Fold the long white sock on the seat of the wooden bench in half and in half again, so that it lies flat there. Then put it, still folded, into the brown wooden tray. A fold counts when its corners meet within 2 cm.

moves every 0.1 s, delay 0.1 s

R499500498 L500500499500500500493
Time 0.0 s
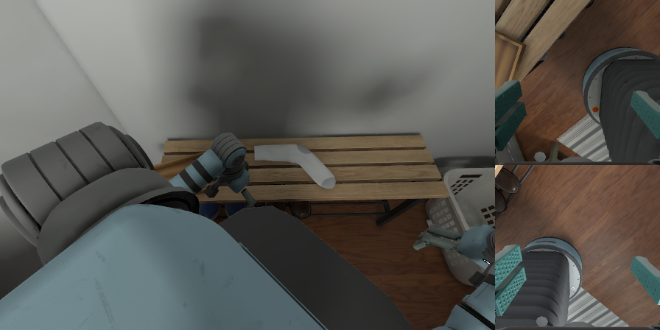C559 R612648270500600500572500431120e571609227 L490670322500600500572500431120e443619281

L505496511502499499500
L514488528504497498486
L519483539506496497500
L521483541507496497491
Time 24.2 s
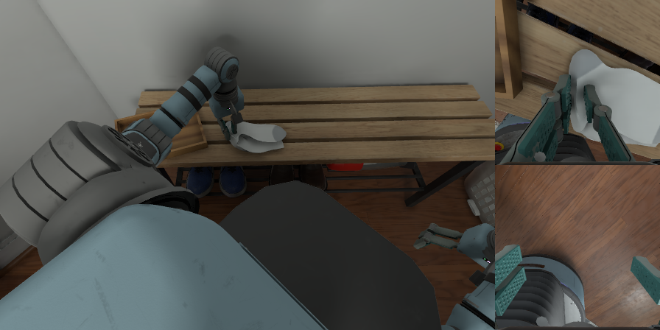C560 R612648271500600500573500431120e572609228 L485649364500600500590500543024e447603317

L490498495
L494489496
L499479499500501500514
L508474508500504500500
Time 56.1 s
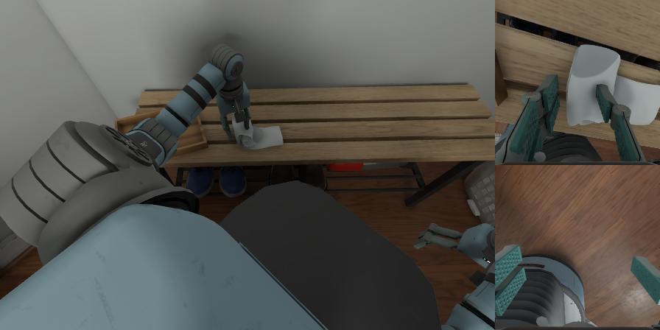C559 R612648271500600500572500431120e572609228 L491647366505600503595494530046e449603318

L502477500501501499500
L507476502501503498518
L517477505501505498500
L523480508502506498500
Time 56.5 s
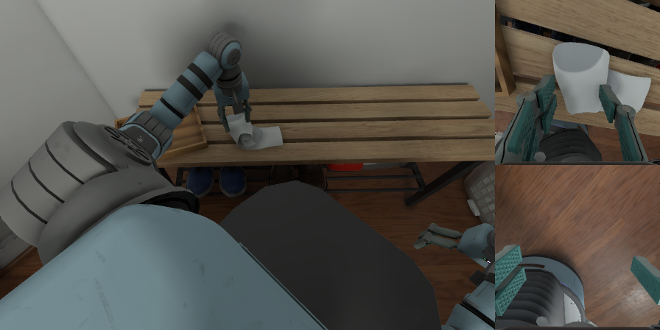C559 R612648271500600500572500431120e572609228 L492638367508600504595492529059e448600320

L517488505502505499500
hold
L500500499501500499500
L499500499
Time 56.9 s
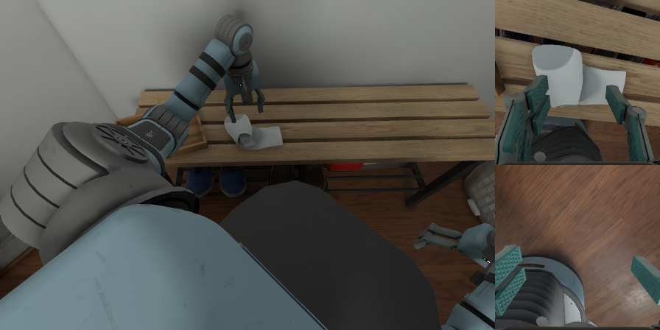C559 R612648271500600500573500431120e572609228 L498632369509599505597490522070e456599323

hold
hold
L509505497499503501490
L519510495499506502480
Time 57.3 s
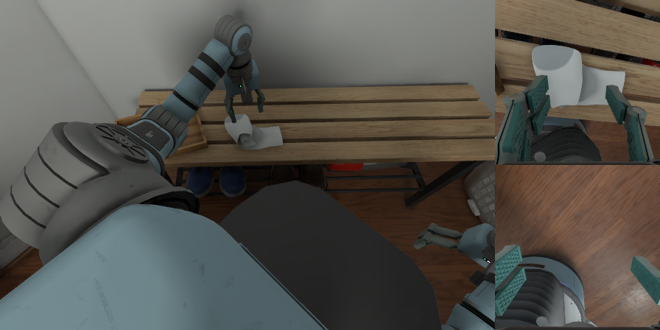C559 R612648271500600500573500431120e572609228 L499632369510599505597489522070e456599323

L524511494499507503500
L524510493499507503485
L521511493499506504500
L517513495499505504500
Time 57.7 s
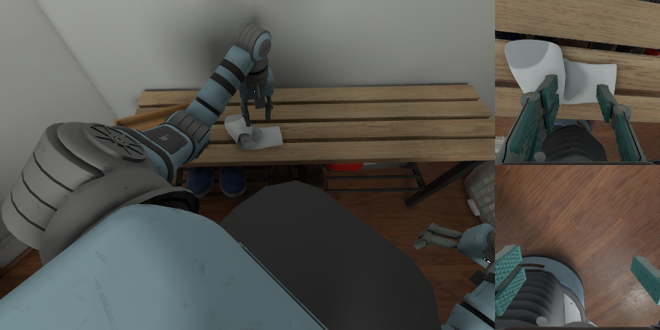C560 R612648271500600500572500431120e572609228 L508637368506600502599494513043e469601321

L510516496
L502518497
L497517498501500500500
L494514498
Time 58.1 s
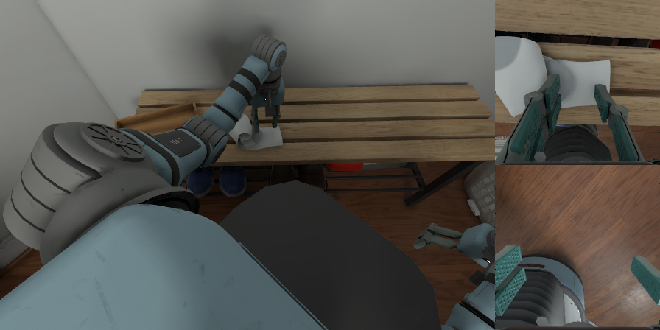C559 R612648271500600500573500431120e572609228 L513644366502600500600498508042e475603319

L490510498500500501500
L488507498500500502500
L492508498
L496509498501500501490
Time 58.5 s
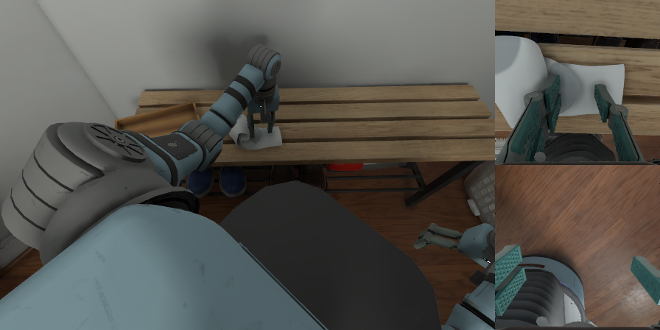C560 R612648271500600500572500431120e572609228 L509649366501600500600499508042e473604318

L496507498
L494503498500500500490
L494503499500500499490
L494503499500500500482
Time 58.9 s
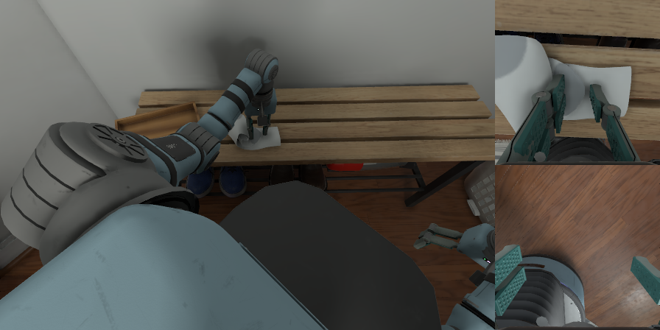C559 R612648271500600500572500431120e572609228 L507651366500600500600500508030e472605317

L494503499
L495503498500500499494
L495502498500499499494
hold
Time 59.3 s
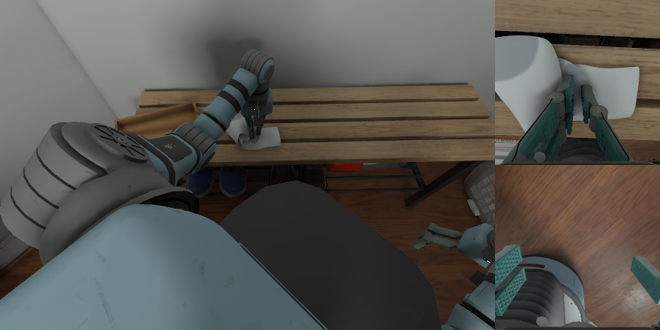C559 R612648271500600500572500431120e572609228 L505651366500600500600500508004e469605317

L499501499500500498500
L501500499
L507495499500500498500
L513490499
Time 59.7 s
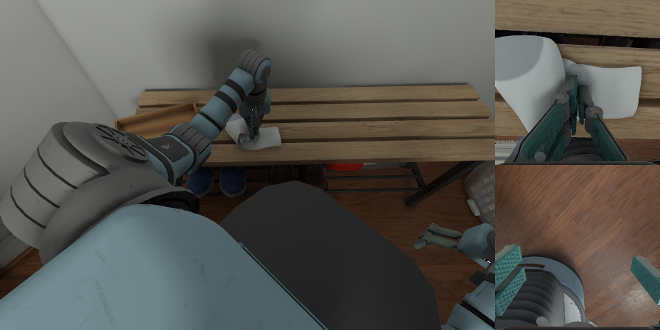C559 R612648271500600500572500431120e572609228 L505651366501600500600499508001e468605317

L515485499502499499500
L514481498503497499500
L513479498503496498500
L511481498503497498500
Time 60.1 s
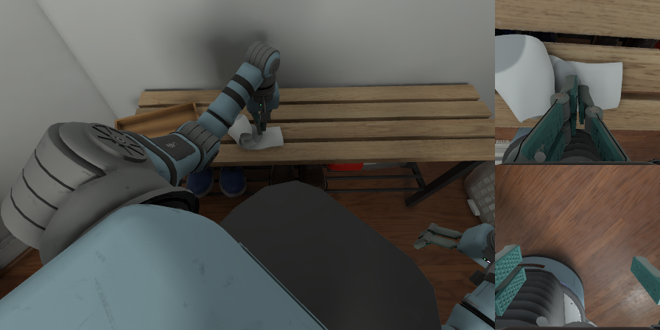C560 R612648271500600500572500431120e572609228 L511644366503600503599497510001e472604317

L506489498502498499500
L502496499
hold
hold
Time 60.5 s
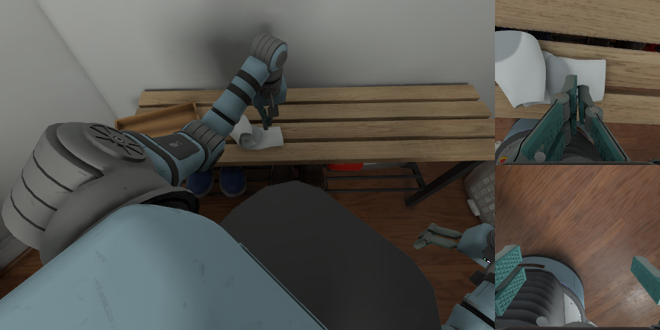C559 R612648271500600500573500431120e572609228 L514639365505600506599495513001e475604318

L499501498500507500507
L499501498500515501510
L498501498500518501500
L498501497500518500504
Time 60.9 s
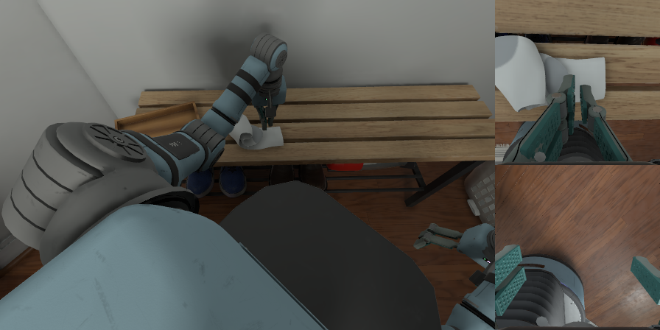C559 R612648271500600500572500431120e572609228 L514639365505600505600495502011e475604318

L499501497500517500500
L499501498500517500505
L499501498500517500500
L499501498501517500505
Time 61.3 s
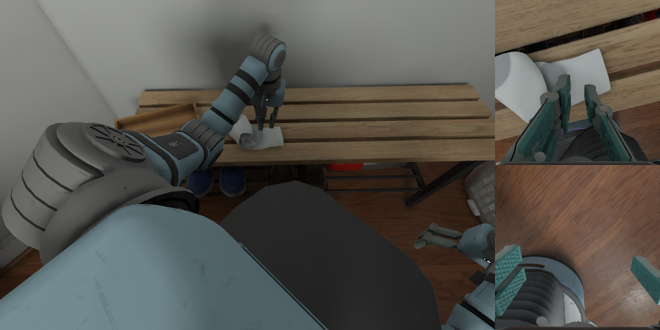C559 R612648271500600500572500431120e572609228 L513640365505600503597496475020e474604318

L499501498501518500500
L498501498500517500505
L498501498500517500500
L499501498501517500505
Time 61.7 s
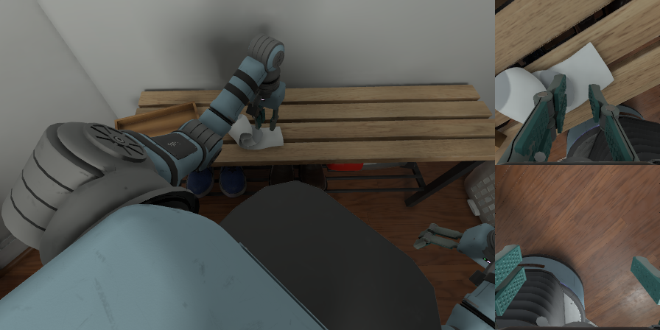C559 R612648271500600500572500431120e572609228 L513640364506600502585496447031e473604318

L499501498501517500500
L499500497501517500505
L498500497501517500500
L498501498501517500504
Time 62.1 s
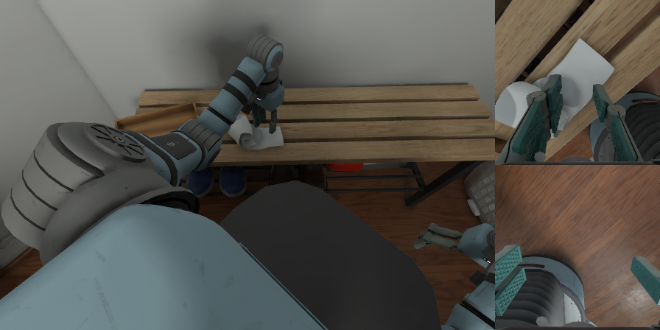C560 R612648271500600500572500431120e572609228 L513640364507600501570496428041e472604318

L499502498501517500500
L499501498501517500505
L498501498501517501500
L498501498501517501505
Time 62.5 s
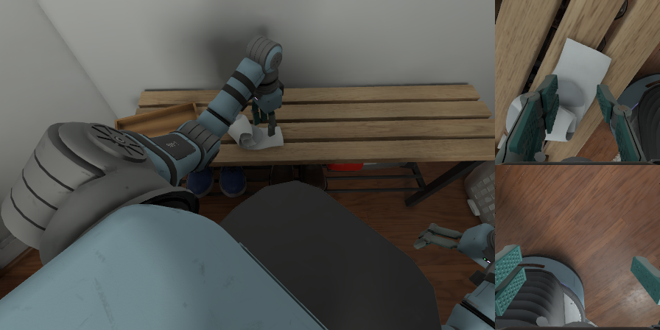C560 R612648271500600500572500431120e572609228 L513641363507600501548497413051e472604318

L499501498501517501500
L499501498501517501505
L499501498501517501500
L499502497500516502500
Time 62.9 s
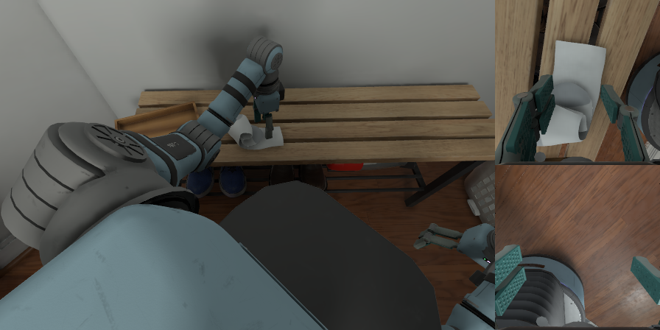C560 R612648271500600500572500431120e572609228 L512641363506600501523499403061e472604317

L498506497500513502500
L497511498501509502500
L496515499501504502500
L494516499500501502503
